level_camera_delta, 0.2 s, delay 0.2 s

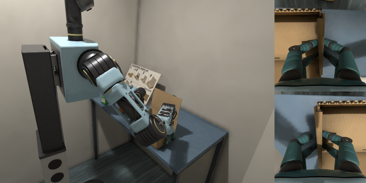R 204 633 770, 7 100 6, -64 0 76, 8, tips 19 -13 128, 19 11 127, -19 12 128, -19 -13 128. L 53 630 948, 7 100 5, -63 1 77, 8, tips 19 13 128, 19 -11 127, -19 -10 128, -19 14 129. Base. Camera 1457, 2 39 92, 100 -6 0

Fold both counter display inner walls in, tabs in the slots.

R500450499498500503508t500496502i500505502m500504502r500497502 L499450501498500503516t499506502i500492504m500492503r500505502 B500500500
